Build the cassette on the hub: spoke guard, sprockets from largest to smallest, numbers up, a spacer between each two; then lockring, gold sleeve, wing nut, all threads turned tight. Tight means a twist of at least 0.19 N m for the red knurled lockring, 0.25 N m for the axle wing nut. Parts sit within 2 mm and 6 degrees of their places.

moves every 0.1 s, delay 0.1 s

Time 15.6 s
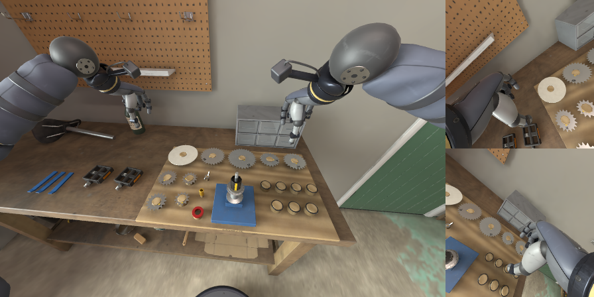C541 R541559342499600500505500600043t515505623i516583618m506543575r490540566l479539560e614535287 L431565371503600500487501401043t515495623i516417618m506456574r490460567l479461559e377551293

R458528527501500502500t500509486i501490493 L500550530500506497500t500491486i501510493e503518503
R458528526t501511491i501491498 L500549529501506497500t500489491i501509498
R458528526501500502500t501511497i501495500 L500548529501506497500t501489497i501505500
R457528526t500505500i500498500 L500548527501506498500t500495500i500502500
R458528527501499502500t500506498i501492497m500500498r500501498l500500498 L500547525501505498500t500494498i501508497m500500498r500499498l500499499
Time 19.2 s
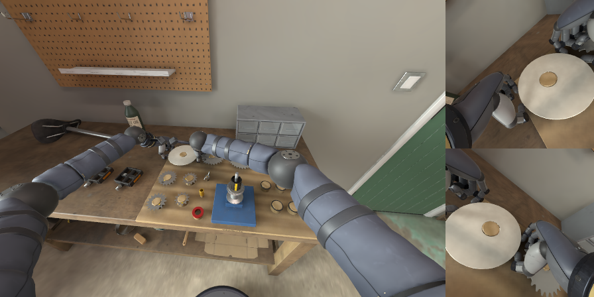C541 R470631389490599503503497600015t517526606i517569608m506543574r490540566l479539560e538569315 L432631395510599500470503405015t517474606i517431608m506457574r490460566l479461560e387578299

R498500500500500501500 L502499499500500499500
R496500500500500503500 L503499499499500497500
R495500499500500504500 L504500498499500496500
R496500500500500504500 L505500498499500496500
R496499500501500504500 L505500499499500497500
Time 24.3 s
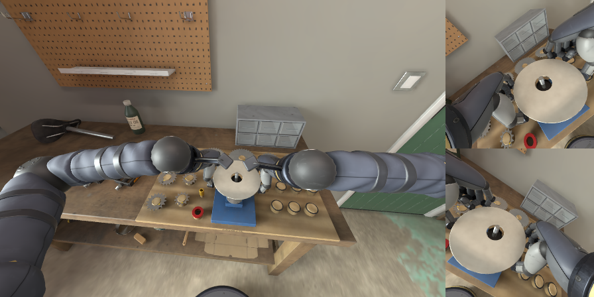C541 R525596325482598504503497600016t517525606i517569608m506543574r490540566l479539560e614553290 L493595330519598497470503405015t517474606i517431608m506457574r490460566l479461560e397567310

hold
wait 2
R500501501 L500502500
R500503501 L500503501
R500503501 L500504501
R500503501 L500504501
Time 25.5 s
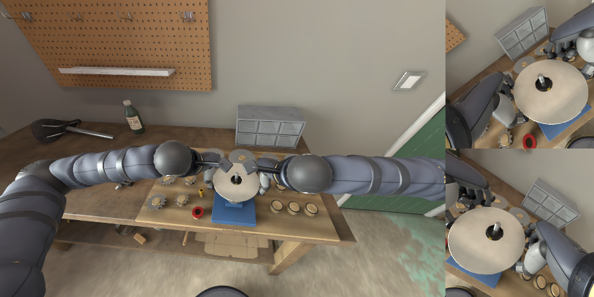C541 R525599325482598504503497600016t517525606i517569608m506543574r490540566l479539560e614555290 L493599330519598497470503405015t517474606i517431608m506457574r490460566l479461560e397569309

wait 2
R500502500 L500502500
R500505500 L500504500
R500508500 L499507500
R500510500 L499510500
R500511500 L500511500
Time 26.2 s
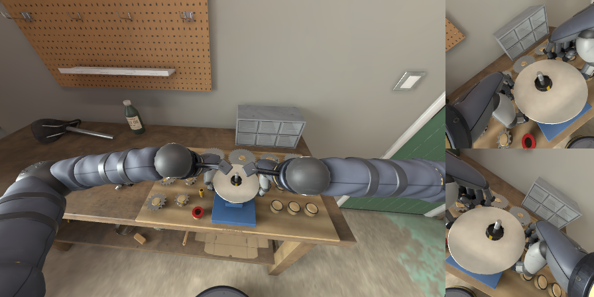C541 R525601325481598504503497600016t517525606i517569608m506543574r490540566l479539560e614556290 L493600330519598497470503405015t517474606i517431608m506457574r490460566l479461560e397571309

R500511500 L500510500
R500509500 L500510500
R500508499 L500509500
R500506499 L499506500
R501503500 L498503500
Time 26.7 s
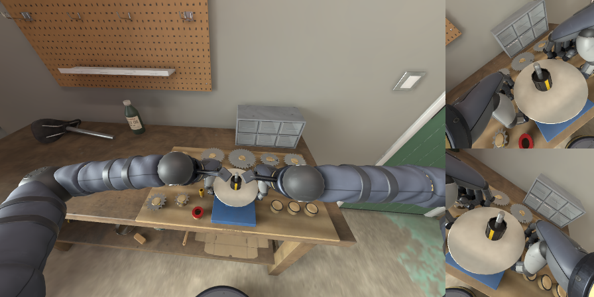C541 R525607325482598504503497600016t517525606i517569608m506543574r490540566l479539560e614560290 L493606330519598497470503405015t517474606i517431608m506457574r490460566l479461560e396574308

R504501500 L497501501
R506500500 L495500501
R506500500 L494499501
R506500500 L494499501
R506499499 L495499502
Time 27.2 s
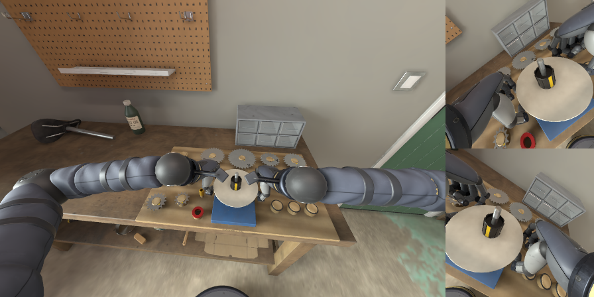C541 R527607326482598504503497600016t517525606i517569608m506543574r490540566l479539560e616560288 L491607331519598497470503405015t517474606i517431608m506457574r490460566l479461560e394574306

R505496500 L495498502
R505487500 L495489501
R506477500 L494478501
R508468500 L493469502e496478502
R509464499 L492464502
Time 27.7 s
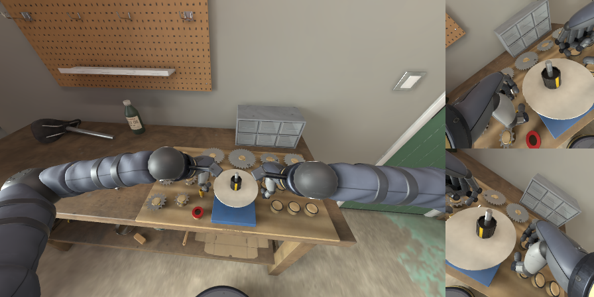C541 R530602325481598504503497600016t517525606i517569608m506543574r490540566l479539560e619557284 L488602332519598497470503405015t517474606i517431608m506457574r490460566l479461560e392571305

R508462499e505478492 L491462503
R508463500e505479492 L492464502
R507470500 L493470502
R505479500 L495479502
R503489500 L498489501
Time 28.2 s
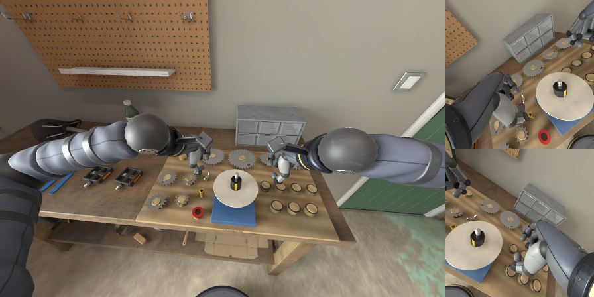C541 R535583325481598504503497600016t517525606i517569608m506543574r490540566l479539560e622547280 L484583333519598498470503405015t517474606i517431608m506457574r490460566l479461560e389560306

hold
hold
L500500500
R499500500
hold
R500500500
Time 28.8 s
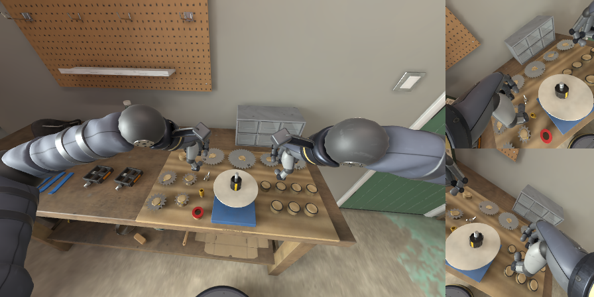C541 R535581325482598504503497600016t517525606i517569608m506543574r490540566l479539560e622546279 L483581333519598497470503405015t517474606i517431608m506457574r490460566l479461560e389559306

hold
B499500499
B495500490
B489500478
B486500471
R502499497 B489500477
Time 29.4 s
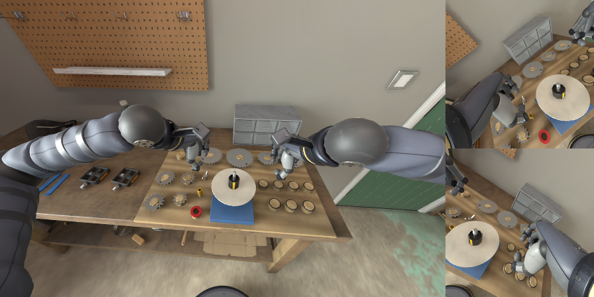C541 R535581325482598503503497600016t517525606i517569608m506543574r490540566l479539560e622546279 L483581333519598497470503405015t517474606i517431608m506457574r490460566l479461560e390558305

hold
R498501503
hold
hold
hold
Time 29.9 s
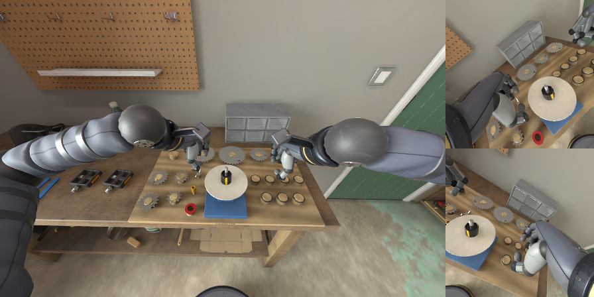C541 R535581325482598504503497600016t517525606i517569608m506543574r490540566l479539560e622546279 L483581333519598497470503405015t517474606i517431608m506457574r490460566l479461560e389558305

hold
hold
hold
R498504508 L500504507
R498508514500499500500 L502508513500499500500
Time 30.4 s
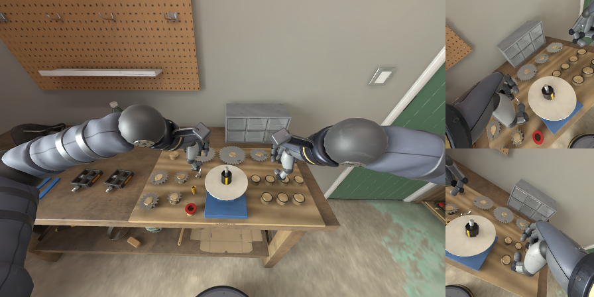C541 R535581325482598504503497600016t517525606i517569608m506543574r490540566l479539560e622546279 L483581333519598497470503405015t517474606i517431608m506457574r490460566l479461560e389559305

R498515526500498499500 L504515522500498501500
R497521537500497499500 L505522532500497501500
R495527547500496499500 L506527542500496501500
R493531554500496499500 L506531548501496502500
R493532556501496498500 L507532550501496502500e520512511
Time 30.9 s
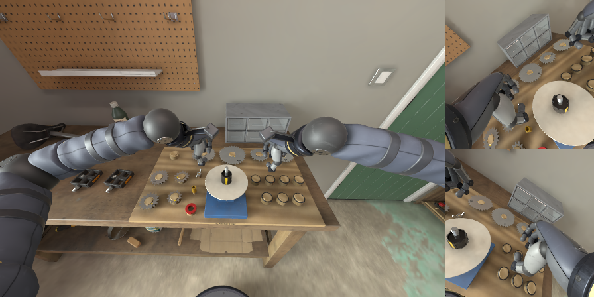C541 R534590341483598502499497600016t517525606i517569608m506543574r490540566l479539560e618551286 L486590348517598498474502403015t517474606i517431608m506457574r490460566l479461560e394564308

R494532556501496498500 L507532549501495501500e521511511
R494532556501496499500 L507532549501495501500e523512511
R494532556501496499500 L507533549501495501500e526512511
R494532554501496499500 L507532547502496501500
R494532549502497499500 L506532543502496501500
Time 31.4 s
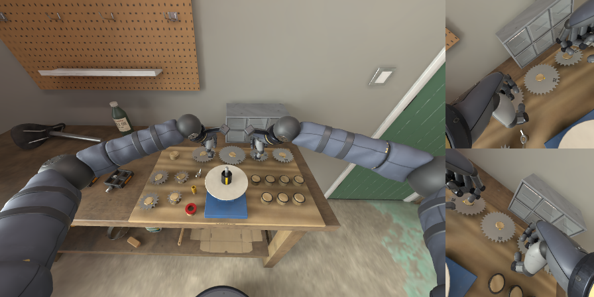C541 R531608372486599500491498600016t517525606i517569608m506543574r490540566l479539560e605559298 L490608374515599499482502402015t517474606i517431608m506457574r490460566l479461560e406570314

R496529539502498499500 L505529534501496501500
R497525528501498499500 L504524524
R498518516 L502517513
R499511507 L501510505501499500500
R500504502 L500505501
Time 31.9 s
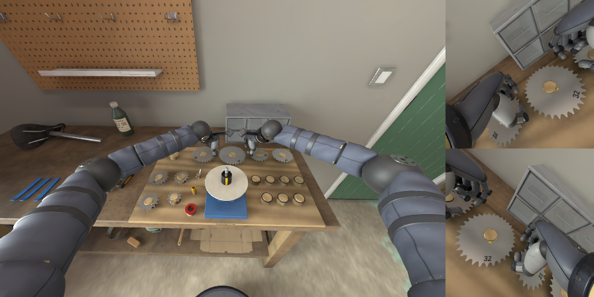C541 R530623390488599500486498599016t517525606i517569608m506543574r490540566l479539560e592566306 L492622390513599500486502401015t517474606i517431608m506457574r490460566l479461560e418576317

R500501500501500500500
hold
hold
hold
R500503500 L501503499501500501500
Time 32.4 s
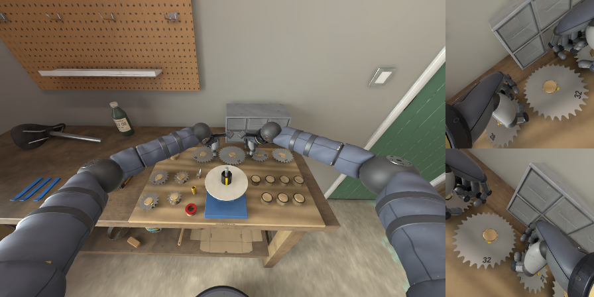C541 R530624391488599501486497599016t517525606i517569608m506543574r490540566l479539560e592567306 L492624391513599501487503401015t517474606i517431608m506457574r490460566l479461560e418577317

R500507500 L501506498
R500508500 L502508498
R500508500 L500507500
R500509500 L500508500
R500510499 L500510500
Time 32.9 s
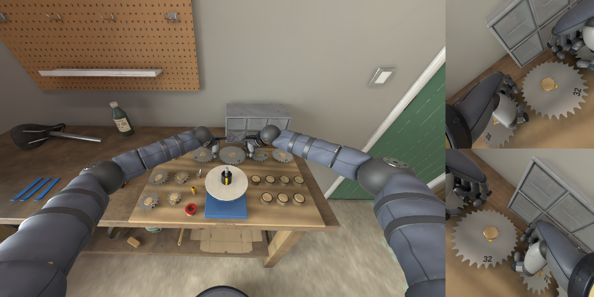C541 R530628391488599501486497599016t517525606i517569608m506543574r490540566l479539560e591568306 L493627391512599502487503401015t517474606i517431608m506457574r490460566l479461560e419578317

R500509499 L500509500
R500507500 L500507500
R500504500
L500501500
R498500500500500501500 L501500500500500498500
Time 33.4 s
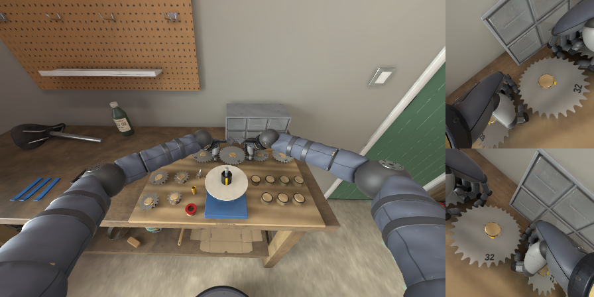C541 R530631391488599501486497599016t517525606i517569608m506543574r490540566l479539560e591570306 L493631391512599502487503401015t517474606i517431608m506457574r490460566l479461560e419580316

R496500499500500503500 L503500499500500497500
R495499499500500504500 L505500499500500497500e500499501
R495499499500500504500 L505500499499500496500
R495500499499500504500 L505500500499500496500
R495500499499500503500 L505499500500500497500
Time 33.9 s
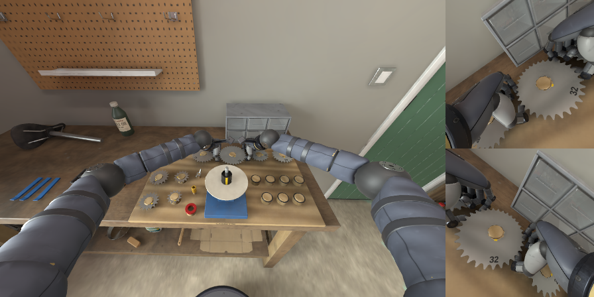C541 R527631391482598501486497599016t517525606i517569608m506543574r490540566l479539560e591571306 L495631390518598501488503401015t517475606i517431608m506457574r490460566l479461560e419580316

R496499499500500502500 L504499499500501498500
R498499499500500502500 L503499499500501498500
R499497500 L501498499500500499500r499500500
R499495500 L501496499
R499493500 L500494500
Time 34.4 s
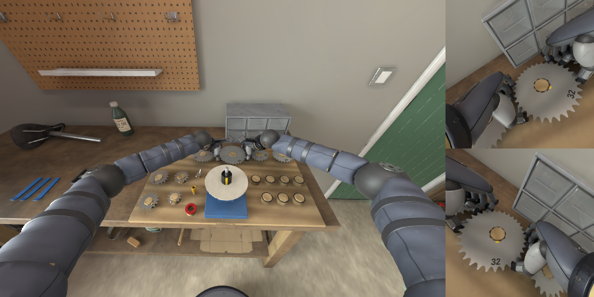C541 R526630391479598500486497599016t517525606i517569608m506543574r490540566l479539560e591572305 L497630390521598501487503401015t517475606i517431608m506457574r490460566l479461560e419581316

R500493499 L500493500
hold
hold
Rt501499500i500499500
hold
Lt500501500
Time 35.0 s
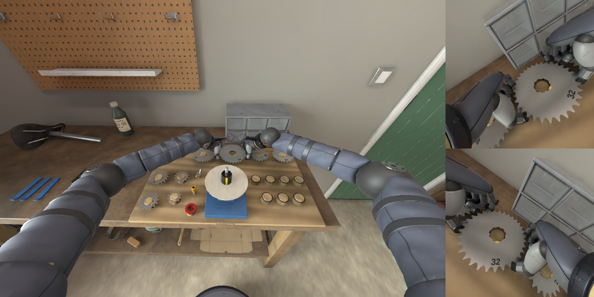C541 R526628391479598500486497599016t517525606i517569608m506543574r490540566l479539560e592571305 L497628390521598501487503401015t517475606i517431608m506457574r490460566l478461560e419580316

hold
hold
R500494497500501500500t500501500 L500494497
R499488493500502500500 L500488495500502500500t500499500
R498478488500503500500 L499478491500503500500
R498470484500504500500 L498470488500504500500i500500499
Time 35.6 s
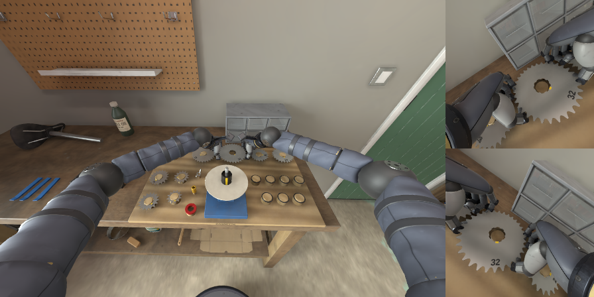C541 R526626389479598501488497599016t517525607i517568608m506543574r490540566l479539560e593570305 L496626389521598500486503401016t517476607i517431608m506457574r490460566l478461560e418579316

R498463480500505500500i500501500 L498463485500505500500
R498458477500506499500t500501499 L498458483500506500500e485479500
R497456474499506500500 L497457481500507500500t501499499
R496457472499507500500 L497458480500508500500
R496460469499508500500i500499500e507476497 L497460478499508500500
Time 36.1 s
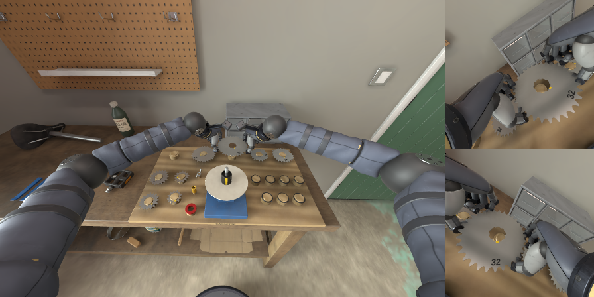C541 R524606378479598503497496600016t517526606i517569608m506543574r490540566l479539560e599561302 L495606381521598499476504403016t517475606i517431607m506457574r490460566l478461560e410570316

R495462466500509500500 L497462475499509500500i500500501
R495467463499510500500 L497467473499510500500
R494471461499510499500 L497472471500510500500e487485495
R494478459499510499500 L497479471500511501500t500501501i500501500
R493485459499511500500t500500501 L497486470499511500500
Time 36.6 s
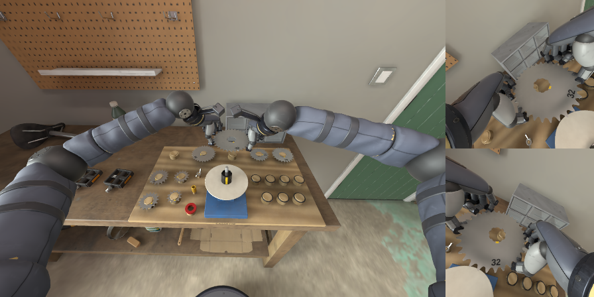C541 R521587360480598507515496599015t517526606i517569608m506543574r490540566l479539560e602549301 L493587367520598495460504408015t517474606i517431608m506457574r490460566l478461560e403562314

R493493459499511500500 L498493470499511500500
R493497460499510500500 L498497471500511500500
R492500460499510500500t501500500 L498499471500511500500
R492500461499511499500e482487510 L498500471499510500500
R493501465499509499500e482481508 L498501474499509500500i500501499
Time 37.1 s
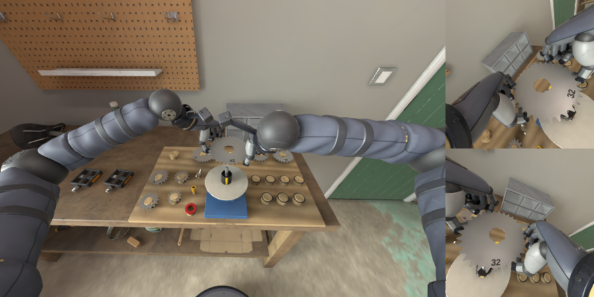C541 R517583338481598511534496594016t517525607i517569608m506543574r490540566l479539560e598545303 L491583351519598492442504418016t517475607i517431608m506457574r490460566l478461560e395562310

R494503472499507500500e484479505 L498503479499507500500
R496507481499505500500e487482503 L499507486500505500500t500499500
R498511489499503499500e490483501 L501511492500503500500
R499516495e494488500 L501516496
R500519498500501500500 L500518499
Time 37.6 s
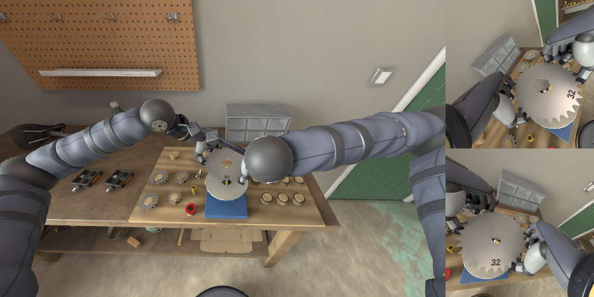C541 R515586325483598512545497589016t517525607i517569608m506543574r490540566l479539560e591536306 L491586341517598489433504426015t517475607i517432607m506457574r490460566l478461560e392564307

R500518500 L500518500t500499499
R500516500t501500499 L500516500
R500511500 L500512500
R500507499 L500507499
L500503499
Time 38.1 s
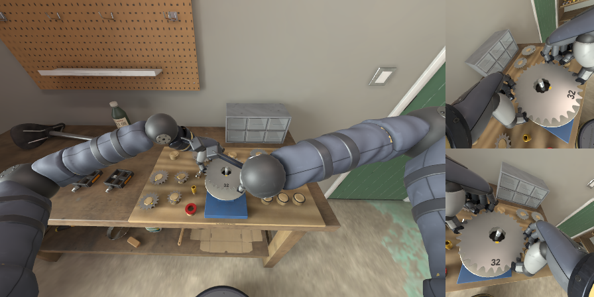C541 R515595325483598513546497589016t517525606i517569608m506543574r490540566l479539560e590538307 L490595341517598489433503426015t517474606i517432607m506457574r490460566l478461560e391568305

Lt501500500i500500501
hold
R500500500t500500501 Lt501501500
hold
hold
Li500500499
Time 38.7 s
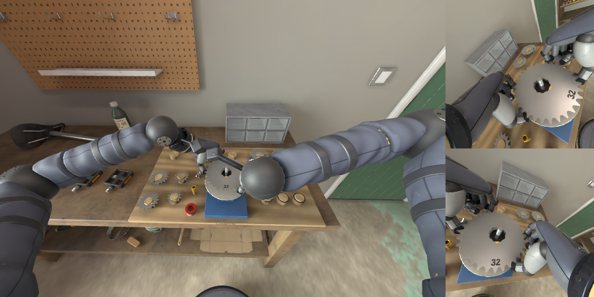C541 R515596325483598513545497589016t517525607i517569608m506543574r490540566l479539560e590538307 L490596341517598489433503426016t517475606i517431608m506457574r490460566l478461560e391569305

Lt500500501
hold
R501501500t500501500 L501501500500501500500
R501502500 L502502500
R501503499 L502503500
R500503499500501500500t500500499 L501503500
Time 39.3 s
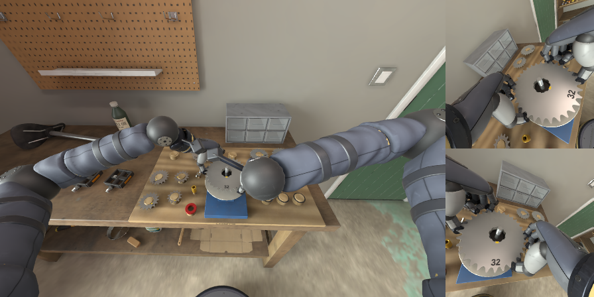C541 R515597325483598513545497589016t517525607i517569608m506543574r490540566l479539560e590539307 L491597341517598488432503426016t517475607i517431607m506457574r490460566l478461560e391569305

R500504500 L500504500
R499505500 L499505500t500499499
hold
R500501500
hold
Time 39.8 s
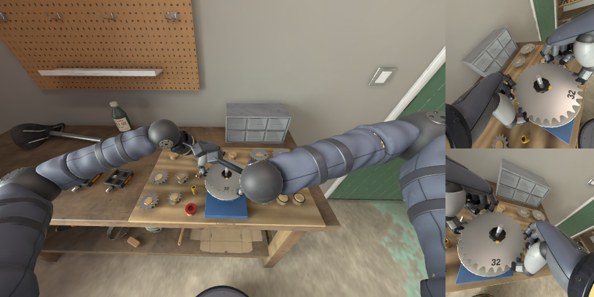C541 R515599325483598513546496589016t517525606i517569608m506543574r490540566l479539560e589540307 L491599341517598488432503426016t517475606i517431607m506457574r490460566l478461560e391570305

hold
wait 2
R500502500 L500502500
R500505499 L500505500
R500506499t500500501 L500506499
R500506500 L500506500i500500501
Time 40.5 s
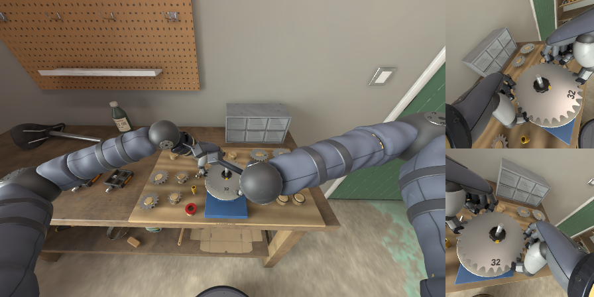C541 R515600325483598513546497589016t517525606i517569608m506543574r490540566l479539560e589541308 L491600341517598488432503426015t517475606i517431607m506457574r490460566l478461560e391571305

R501503500 L499504501t501500501
R503501498 L498501502
R505500497t500501500 L496500503
R506500497 L495499503i500500499
R506499497 L495499504
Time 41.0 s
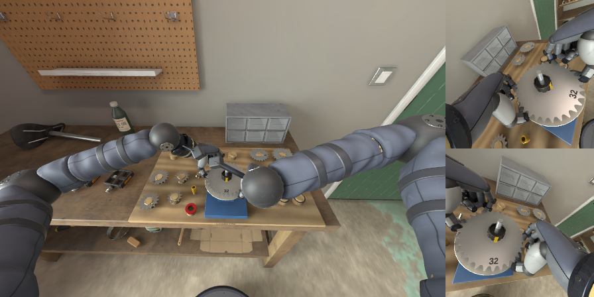C541 R516602324483598513546497589016t517525607i517569608m506543574r490540566l479539560e590542307 L490602342517598488432503426016t518475607i517431608m506457574r490460566l478461560e390572304

R505499497t500500499 L496499504t499500499
R505496497t501500499 L496497504
R505492498 L496492503
R506481497 L495481504e499487502
R508471496 L493471505
